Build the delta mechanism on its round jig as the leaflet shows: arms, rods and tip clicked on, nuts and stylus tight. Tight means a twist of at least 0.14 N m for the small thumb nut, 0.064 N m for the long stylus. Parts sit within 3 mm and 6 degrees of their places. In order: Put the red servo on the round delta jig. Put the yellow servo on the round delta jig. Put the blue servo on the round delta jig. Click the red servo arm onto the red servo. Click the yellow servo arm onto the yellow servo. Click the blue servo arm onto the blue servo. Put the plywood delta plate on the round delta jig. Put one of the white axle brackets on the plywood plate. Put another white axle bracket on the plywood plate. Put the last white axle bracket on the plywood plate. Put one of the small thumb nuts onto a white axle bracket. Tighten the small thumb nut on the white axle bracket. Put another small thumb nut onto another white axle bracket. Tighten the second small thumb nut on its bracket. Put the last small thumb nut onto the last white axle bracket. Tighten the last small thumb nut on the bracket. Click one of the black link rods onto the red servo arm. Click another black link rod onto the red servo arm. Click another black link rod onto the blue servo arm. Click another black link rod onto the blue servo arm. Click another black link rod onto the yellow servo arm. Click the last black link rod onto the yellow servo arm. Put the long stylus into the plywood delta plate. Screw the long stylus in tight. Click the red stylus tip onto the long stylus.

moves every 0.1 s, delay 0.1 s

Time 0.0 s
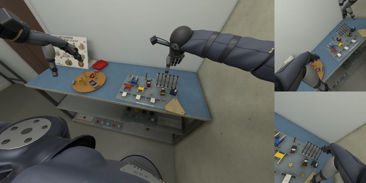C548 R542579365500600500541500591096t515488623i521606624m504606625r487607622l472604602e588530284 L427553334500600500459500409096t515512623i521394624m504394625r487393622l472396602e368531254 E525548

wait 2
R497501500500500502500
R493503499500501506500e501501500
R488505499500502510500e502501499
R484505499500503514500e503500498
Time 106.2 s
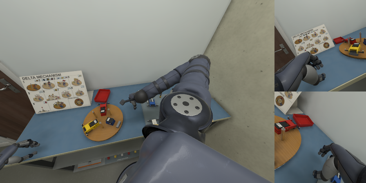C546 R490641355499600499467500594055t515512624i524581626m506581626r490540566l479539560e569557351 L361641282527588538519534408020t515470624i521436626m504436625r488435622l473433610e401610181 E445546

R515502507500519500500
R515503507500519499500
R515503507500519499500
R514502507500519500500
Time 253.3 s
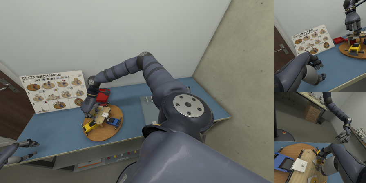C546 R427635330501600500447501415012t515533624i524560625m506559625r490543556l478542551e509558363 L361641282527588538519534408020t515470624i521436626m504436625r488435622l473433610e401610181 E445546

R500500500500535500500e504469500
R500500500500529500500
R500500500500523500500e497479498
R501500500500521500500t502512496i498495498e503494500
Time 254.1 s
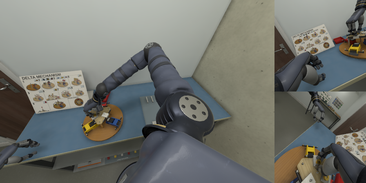C546 R427634330500600500401500483012t515532625i524560625m506559625r490543556l478542551e516549363 L361641282527588538519534408020t515470624i521436626m504436625r488435622l473433610e401610181 E445546

R500500500500539500500t502514496
R500501500501545500500e480519497
R500501500501550500500
R499500501500552500500i499493498m500491496e459515490
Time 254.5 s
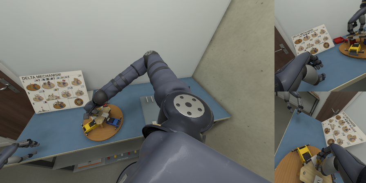C546 R427634330500600500408500539012t515533625i523560625m506559625r490543556l478542551e513558363 L360641282527589538519534408020t515470624i521436626m504436625r488435622l473433610e401610181 E445546

R500500501500552500500
R500501500500552499500e455514484
R500501500500553499500
R500500500500553499500e460511480
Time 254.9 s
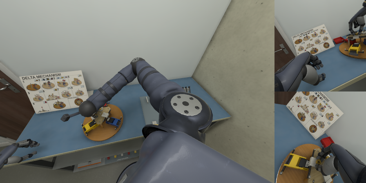C546 R427634330499600499462500592012t515532625i524559625m506558625r490543556l478542551e496565358 L361641282527588538519534408020t515470624i521436626m504436625r488435622l473433610e401610181 E445546

R500500500500546498500e466498483
R500500500500526498500
hold
R501500500500501500500i499496498m500492496
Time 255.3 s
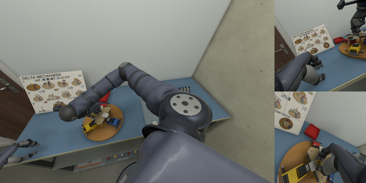C546 R427634330500600500522500598012t515532625i524559625m506558625r490543556l478542551e483567352 L361641282527588538519534408020t515470624i521436626m504436625r488435622l473433610e401610181 E445546

Rt501511496i499498499m500494497
hold
Ri499497499
Rt500506499i500498500m500496499
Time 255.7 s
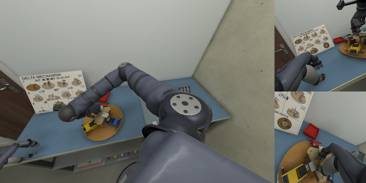C546 R427635330500600500523500597013t515532624i523560625m506559625r490543556l478542551e483567352 L361641282527588538519534408020t515470624i521436626m504436625r488435622l473433610e401610181 E445546

Rt500501500i500499500m500499500
Rt500499501i500501500m500501500
R500500500t500498500i500503500m500502500
Rt500497500i500504500m500504500
Rm500503500
Rm500503500
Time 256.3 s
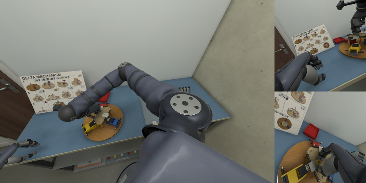C546 R427634330500600500523500597018t515529625i524563626m507561625r490543556l478542551e483567352 L361641282527588538519534408020t515470624i521436626m504436625r488435622l473433610e401610181 E445546

Rr500498503l500500503
R500499500t500501500r500498506l501498505e499497500
R500497500m500501500r500499505l501498506e500495501
R500496500500490500500r500500503l500499503e505494504
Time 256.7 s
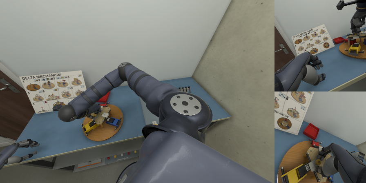C546 R427634330500600500523500597022t515527625i524564626m507564625r490541559l478541553e483566351 L361641282527588538519534408020t515470624i521436626m504436625r488435622l473433610e401610181 E445546

R500498500500470500500r500500502l500500502e516487511
R500499500500454500500r500500502l500500502
R501500501500447500500r500500502
R502500500500446500500r500500502e542484518
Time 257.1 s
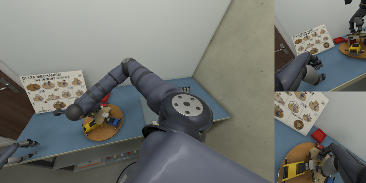C546 R427633330500600500484500599021t515528625i524564626m507565625r490541563l478540557e489562356 L361641282527588538519534408020t515470624i521436626m504436625r488435622l473433610e401610181 E445546

R501499500500447500500r500500502
R500499499499447500500l501499501e545485513
R500500500499447501500
R500500500499450501500r500499501e531483505
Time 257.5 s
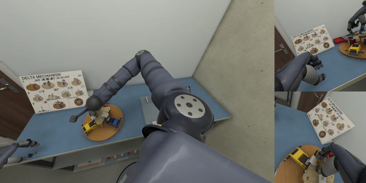C546 R427633330501600500418501557021t515528625i524564626m507565625r490541565l478540559e507555362 L361640282527588538519534408020t515470624i521436626m504436625r488435622l473433610e401610181 E445546

R500500500499457501500
R500499500499462500500
R500500500499468500500e492470496
R498499501499475501500
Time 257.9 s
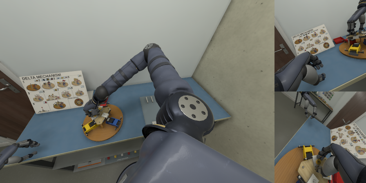C546 R427634329501600500400501493021t515528625i524564626m507565625r490540566l479539559e514547363 L360641282527589538519534408020t515470624i521436626m504436625r488435622l473433610e401610181 E445546

R498499502500481501500e490484496
R499499501500483500500e501503501
R501500500500482500500
R501500500500482500500e511527505
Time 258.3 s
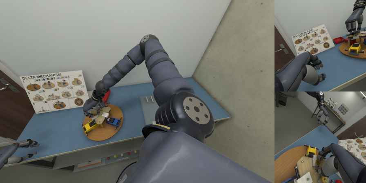C545 R427633330501600500407501462021t515528625i524564626m507565625r490540566l479539559e511540362 L361641282527588538519534408020t515470624i521436626m504436625r488435622l473433610e401610181 E445546

R500500500500478500500e511535505
R500500500500470500500e504541502 Le501497501
R500500500500463500500e495538499
R500501500499456500500
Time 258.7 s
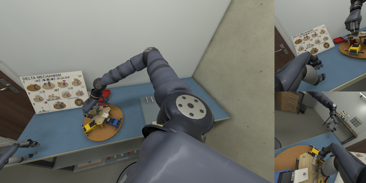C546 R427634330500600501426501433021t515528625i524564626m507565625r490540566l479539559e514556363 L360642282527588538519534408020t515470624i521436626m504436625r488435622l473433610e401610181 E445546

R499499500499450500500
R499499500500447500500e457508488
R499500499501447500500
R499500499500462500500
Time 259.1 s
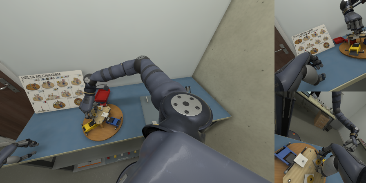C546 R427633330500600499488499401021t515528625i524564626m507565625r490540566l479539559e502563360 L361640282527589538519534408020t515470624i521436626m504436625r488435622l473433610e401610181 E445546

R500500500
R501500501501497500500
hold
hold
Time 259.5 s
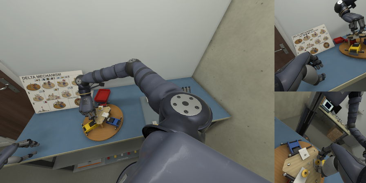C546 R427633330500600499521499402021t515528625i524564626m507565625r490540566l479539559e493565357 L361641282527588538519534408020t515470624i521436626m504436625r488435622l473433610e401610181 E445546

hold
hold
R499500499
hold
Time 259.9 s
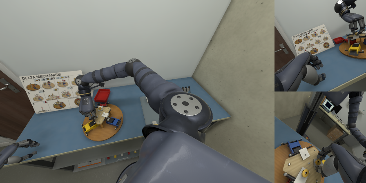C546 R427633330500600500521500402021t515528625i524564626m507565625r490540566l479539559e493565357 L361641282527588538519534408020t515470624i521436626m504436625r488435622l473433610e401610181 E445546

hold
hold
Rt500507500i500494500m500495500
R500501500
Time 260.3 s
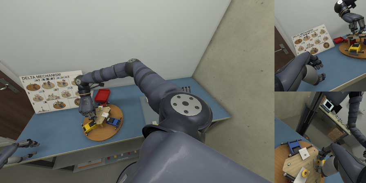C546 R427633330500600500521500402021t515528625i524564626m507565625r490540566l479539559e493565357 L361641282527588538519534408020t515470624i521436626m504436625r488435622l473433610e401610181 E445546

Rt500507500i500494500m500495500
R500501500500503500500t500501499i500499499
R500501500500522500500t501508497i499496498m500497498e517497507
R500501500500542500500t502514495i499493497m499495497r500500497l500500498
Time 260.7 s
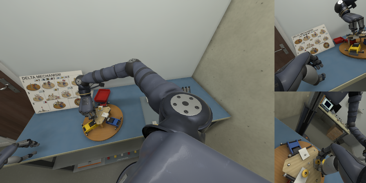C546 R427634330500600500516500401015t514531625i524561626m507561626r490540566l479539559e493565357 L361641282527588538519534408020t515470624i521436626m504436625r488435622l473433610e401610181 E445546

R501500501500551500500t502518494i498491497m499494497e544492514
R501500500500552500500t502515496i498492498m499495498r500500497l501500497
R500499500500546500500t503515496m500494498r500500497e535485508
R500500500500540501500t504515496i498491498r500500497l501501497e524480505
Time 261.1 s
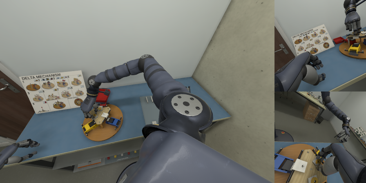C546 R427634330501600500445501417012t513534624i524560626m506560625r490540563l479539557e509562362 L360641282527589538519534408020t515470624i521436626m504436625r488435622l473433610e400610181 E445546

R499500500500536501500i498491497r500500497
R500500500500531500500t504514496m500495498r500500497l500500498
R500500500500527500500t504516495m500494498r500500497l500500498e498478499
R500500500500525500500l500500498
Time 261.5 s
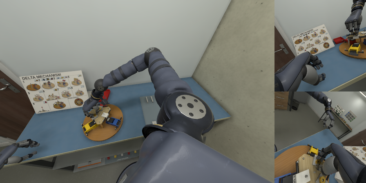C546 R427634330500600500411500454012t514533625i524560626m506560625r491540560l479540554e516554364 L360641282527588538519534408020t515470624i521436626m504436625r488435622l473433610e401610181 E445546

R500500499500524500500t504514496i499492498m500495498r500501498l500501498
R500501499500527500500t504512497i499493498m500496498
R500501500500531500500t504514496l500501499
R500500500500533500500t504516495i498492497m499495497r499501499
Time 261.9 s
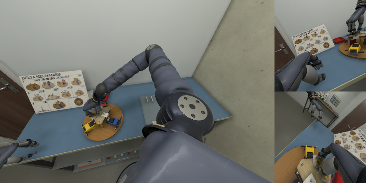C546 R427633330500600500400500490012t514533625i524560626m506560625r491540557l479541552e517550364 L361640282527588538519534408020t515470624i521436626m504436625r488435622l473433610e401610181 E445546

R499500500500538500500i498491497m499494497l500501499
R499501500500547500500r499501499e476516496
R499500501500553500500r500502499
R499500501501554499500
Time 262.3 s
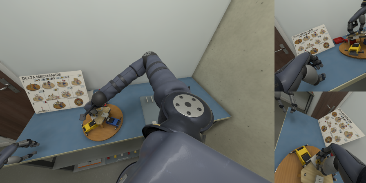C546 R427634329500600499413500550012t514533625i524560626m506560625r490541556l478542551e513559363 L360641282527589538519534408020t515470624i521436626m504436625r488435622l473433610e400610181 E445546

R499500501501554499500e453516486
R499500501501554499500
R499500501501554499500
R499501501500554499500e460508480
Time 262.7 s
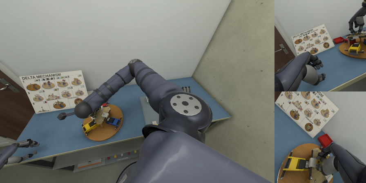C546 R427634330499600499475500597012t513533625i524559626m506559625r490543556l478542551e495566358 L361641282527588538519534408020t515470624i521436626m504436625r488435622l473433610e401610181 E445546

R500500501500542498500t506517495m500495498e467494484
R500500500501521498500
hold
hold
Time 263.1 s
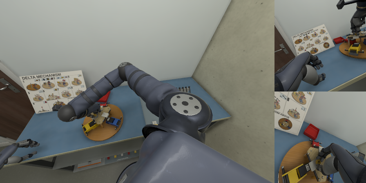C545 R427634330499600501523500597011t513533625i524559626m506560625r490543556l478542551e483567352 L361641282527588538519534408020t515470624i521436626m504436625r488435622l473433610e401610181 E445546

R500499501t504513497i499494498m500496499e500495501
R500499501499497499500t501504499i499498499m500499499e500488502
R500499501499479499500t499500500i500501500m500501500e509481508
R500499501500458499500t500498500i500502500m500502500
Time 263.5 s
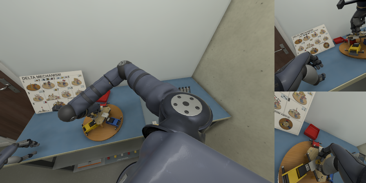C546 R427634330500600500517500599013t513532625i524560626m506560625r490543556l478542551e482565352 L361641282527588538519534408020t515470624i521436626m504436625r488435622l473433610e401610181 E445546

R500499501500448500500t500497500i500503500m500504500
R501500501500447500500t500497499i500505500m500504500
R502500500500447500500
R501500500500446500500t500498499i500502500m500501500e545486514
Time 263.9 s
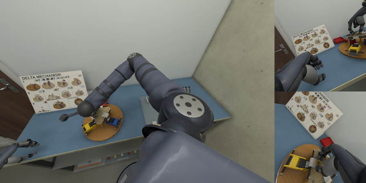C546 R426634330500600500445500584021t513528625i524564626m506564625r490543556l478542551e495558358 L361641282527588538519534408020t515470624i521436626m504436625r488435622l473433610e401610181 E445546

R501500500500446500500i500501500r500499502l500499501
R501499500499448500500t501500500r500497503l501497503
R501500501499454500500t501501500r500498506l501498505e523483503
R500500501499460500500i500499500m501500500r500499504l500499503
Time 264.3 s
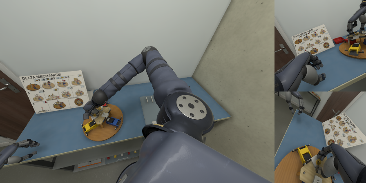C546 R427633329501600500402501521023t514527624i524565626m506565625r490541558l479540553e512552363 L360641282527588538519534408020t515470624i521436626m504436625r488435622l473433610e401610181 E445546

R499500500499465500500t501501500r500500503l500500502e492470496
R499499500499473501500r500500502l500501503
R499498502500481501500r500500502e487477494
R499499502500484500500r500500502l500500503e493490497
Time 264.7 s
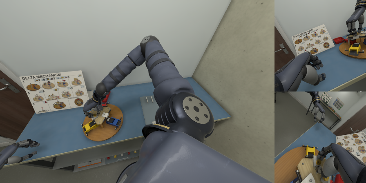C546 R427634329500600500403500474021t515528624i524565626m507565625r490540562l478540557e511541362 L361641282527588538519534408020t515470624i521436626m504436625r488435622l473433610e401610181 E445546

R499500501500484500500r500500502
R500500500500484500500r500500502
R501500500500483500500r500500502l501500501e512531506
R501500500500478500500e511537505
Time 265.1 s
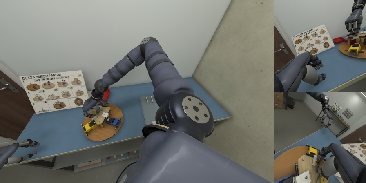C546 R427633330500600500412500452021t515528624i524564626m507565625r490540565l478539559e511542362 L361641282527588538519534408020t515470624i521436626m504436625r488435622l473433610e401610181 E445546

R501501500500469500500e504542502 Le501501500
R500500500500462500500
R500500500500456500500
R499500499500450500500
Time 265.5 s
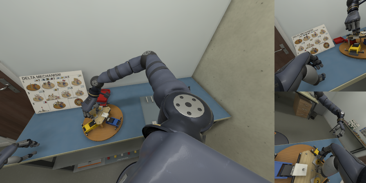C546 R427633330501600500445501417021t515528624i524564626m507565625r490540566l479540560e512558363 L360641282527589538519534408020t515470624i521436626m504436625r488435622l473433610e401610181 E445546

R499500499500447500500
R499500500500448500500e456505485
R500500500500465500500
R500500500500485500500
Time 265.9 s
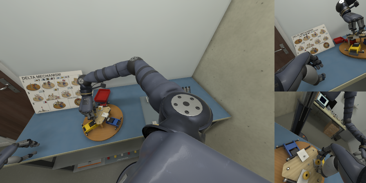C546 R427633329500600499515499401021t515528624i524564626m507565625r490540566l479540560e496563358 L361641282527588538519534408020t515470624i521436626m504436625r488435622l473433610e401610181 E445546

hold
hold
hold
hold
